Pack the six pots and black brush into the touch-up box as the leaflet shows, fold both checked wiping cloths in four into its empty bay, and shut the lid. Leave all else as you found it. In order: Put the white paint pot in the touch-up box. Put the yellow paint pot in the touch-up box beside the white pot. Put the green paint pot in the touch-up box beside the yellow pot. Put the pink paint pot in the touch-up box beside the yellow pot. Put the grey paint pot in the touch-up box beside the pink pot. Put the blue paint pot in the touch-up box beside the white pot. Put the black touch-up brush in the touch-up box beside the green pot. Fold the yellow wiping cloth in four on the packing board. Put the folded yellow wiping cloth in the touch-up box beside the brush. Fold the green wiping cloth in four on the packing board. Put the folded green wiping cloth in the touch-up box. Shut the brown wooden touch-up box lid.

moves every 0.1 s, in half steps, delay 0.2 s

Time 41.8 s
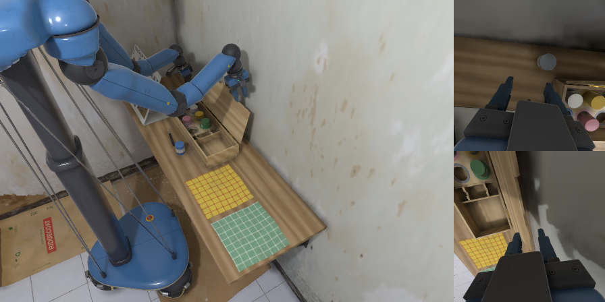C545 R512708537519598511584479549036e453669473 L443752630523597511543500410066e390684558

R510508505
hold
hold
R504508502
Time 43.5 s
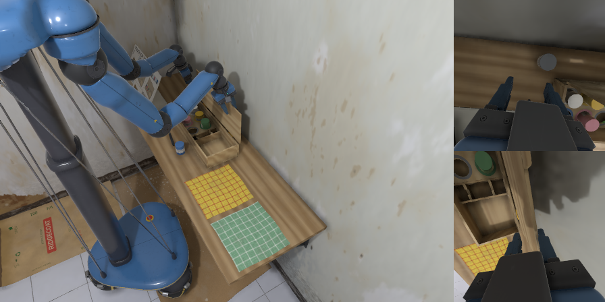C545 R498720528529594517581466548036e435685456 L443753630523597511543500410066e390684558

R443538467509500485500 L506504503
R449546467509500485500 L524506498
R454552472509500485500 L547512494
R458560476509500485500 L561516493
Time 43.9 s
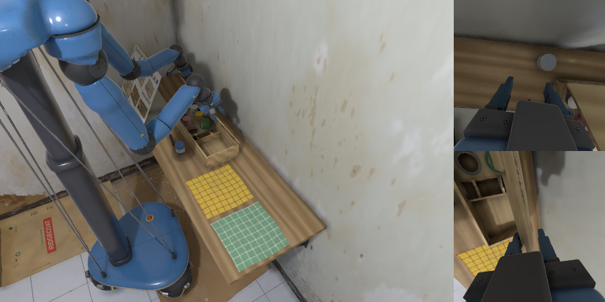C545 R484727521540589524576454545036e421692440 L444753630523597511543500410066e391684559

R466562479507500487500 L567514494
R473556484507500489500 L563514493
R481544488505500492500 L555514495
R490526495502498496500 L532510499
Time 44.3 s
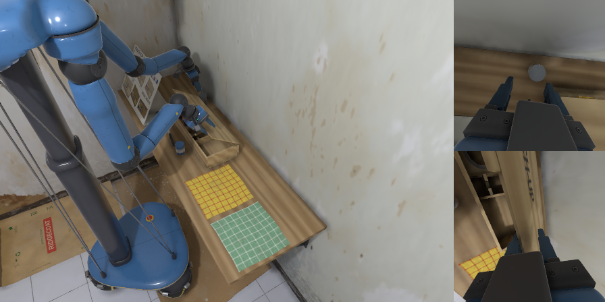C545 R475739515550582529571442541036e412693427 L456754628523597511543500410066e399680562

hold
L504506502
hold
hold
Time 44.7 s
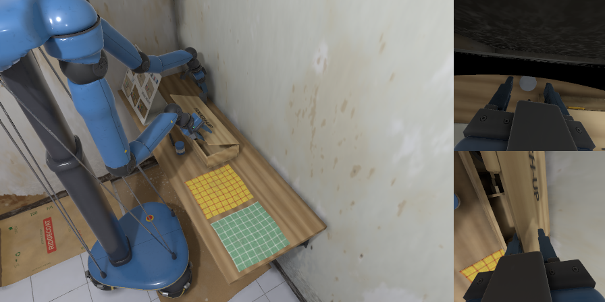C545 R473743514552580531568439541036e411693425 L461755627523597511543500410066e401678563

hold
R502504500
hold
hold
R502502500
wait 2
L504522504
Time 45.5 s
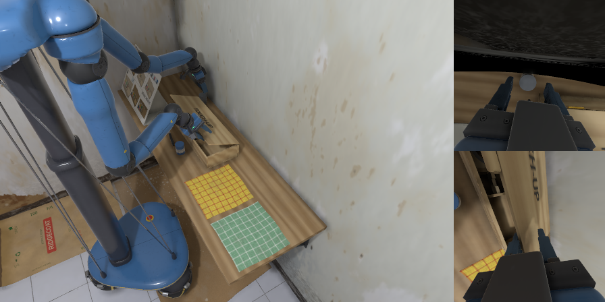C545 R473743513552580531568440541036e411693424 L461755627523597511543500410066e401679563

L506538505
L506548505
L507550507
L507548507
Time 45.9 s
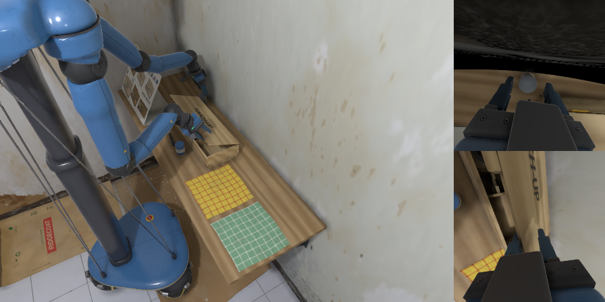C545 R473743513552580531569440541036e411693424 L461761627523597511543500410066e403677565

L507540507500500500460
L505530507500500500460
L505518507500500500460
L507512507500500500460
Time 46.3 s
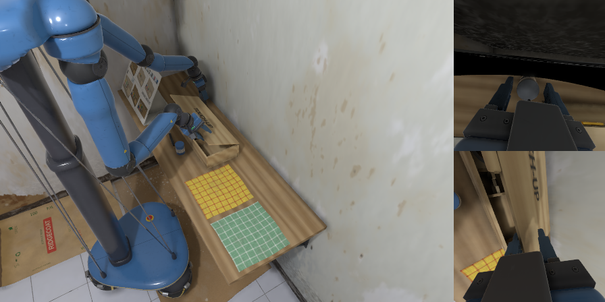C545 R473743513552580531569440541036e411693424 L461768627523597511543500410059e406673569

L507510507500500500460
L507510507500500500490
L507510507500500500490
L507510507500500500490
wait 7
L506508505
hold
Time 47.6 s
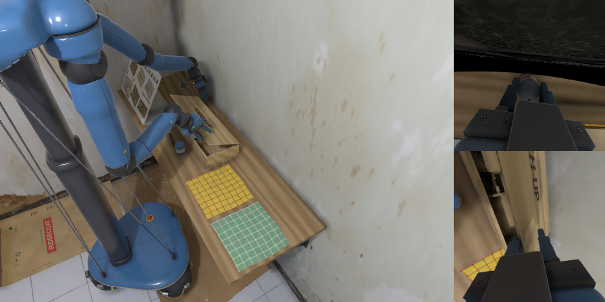C545 R473743513552580531569440541036e411693424 L461768627523597511543500410044e406672569

hold
L507510507
L507506507
L505490507
L498470504
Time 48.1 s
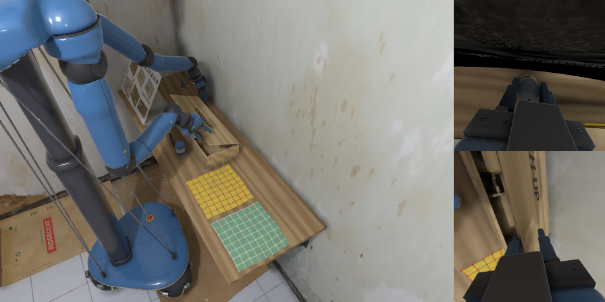C545 R473743513552580531569440541036e411693424 L461768627523597511543500410044e406673569

L478454504497498506500
L457448506495496510500
L444448503493494511500
R504502502 L436450496493494511500
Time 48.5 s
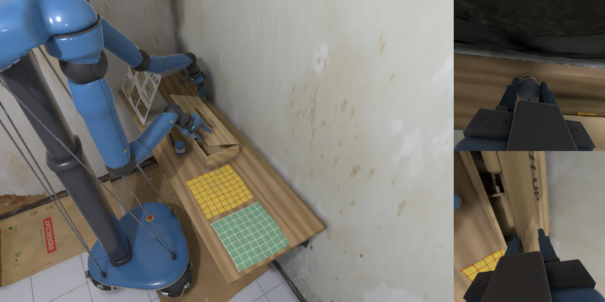C545 R473743513552580531569440541036e411693425 L457759627521597510544500410044e399679563

R511488507498500504500 L433458490495496512500
R523470512495500508500 L435466484495496512500
R534454519493500511500 L449476485495496510500
R542446524493500513500 L465486491495498508500
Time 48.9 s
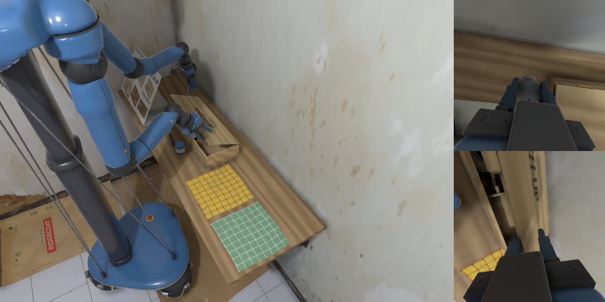C545 R474740514550581530570441541036e413693427 L442748625513599507547500412044e391685557

R548448528491500515500 L484496499
R554454531488500517500 L498502502
R557460535490500517500
R559466535491500515500
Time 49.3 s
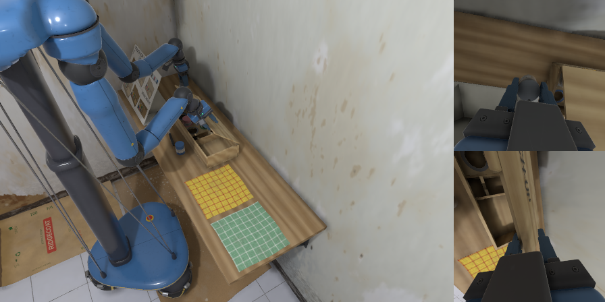C545 R482728519542588525575452545036e422691441 L435744623509599505549500413044e389686555

R561474535491500515500
R563480536491500515500
R555486533493500511500
R548494528495500510500
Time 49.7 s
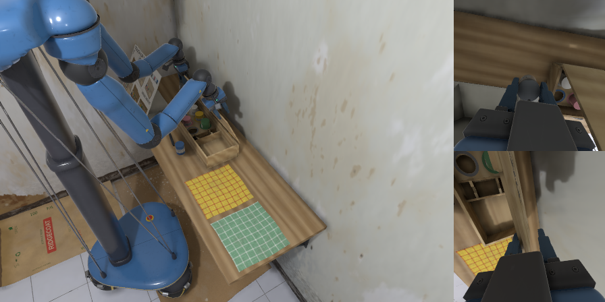C545 R495721527530594518580465548036e436684457 L436744623509600505549500413044e389686555

R542500524495500508500
R540502522495500506500 L504504498
R532502521497500506500 L508504481498498502500
R528504519497500506500 L516502457498498504500
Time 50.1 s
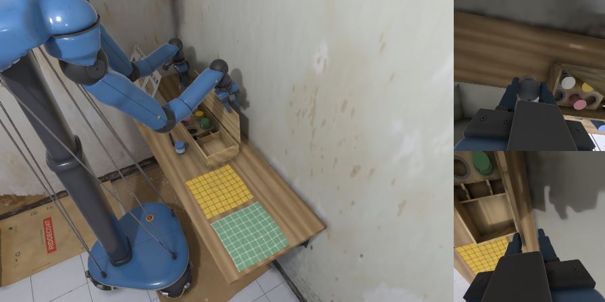C545 R505719533523596514583473549036e446677466 L436744623509600505549500413044e389686555

R527506514498500504500 L526502436497498506500
R525504512498500504500 L535504419497498506500
R517484510 L542504413498498504500
R506464503500500500514 L542504411
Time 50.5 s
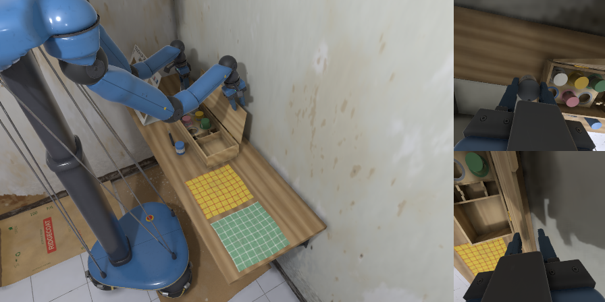C545 R511719536520597511584477550036e451671471 L440744612505600504550500413044e389688548

R493456487 L536504409500500496500
R479462468 L526504408503500492500
R465480443 L518504405505500488500
R454498426500500502500 L514502405507500487500
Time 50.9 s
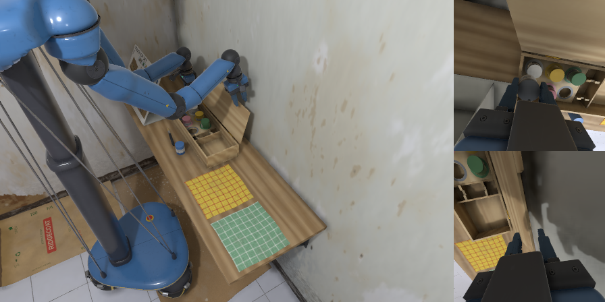C545 R510711534519597511584478550046e450673469 L448744591506600504550501414044e385691538

R453510418 L512502405507500487500
R459518414 L512504405505500488500
R469530413498500502500 L514510411505500488500
R477542416 L513518423505502488500
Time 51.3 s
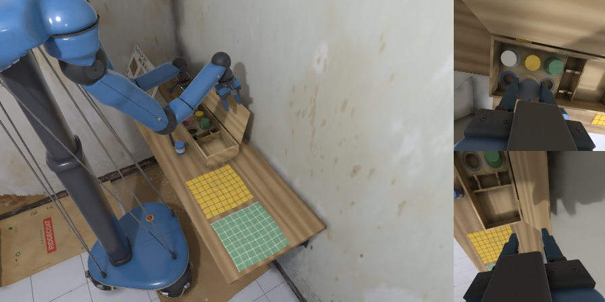C545 R500709517519597512584478550050e440684456 L450744570515598510551501414044e373693527

R485550416 L508538451503502492500
R489554417 L506556478
R491554419498500502500 L503560494
R493554419 L502550500
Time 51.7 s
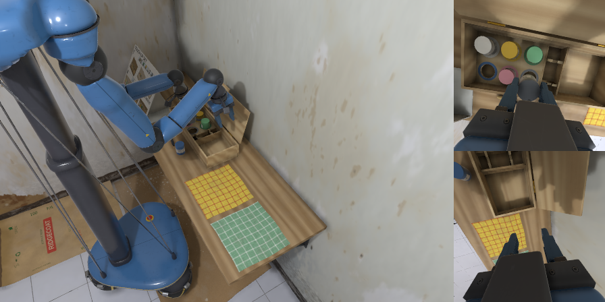C545 R495718498519598511584478550050e430690442 L452749555522597513550500413044e366693524

R495554421 L504530502
R493552425
R493542439 L502504500
R498530458
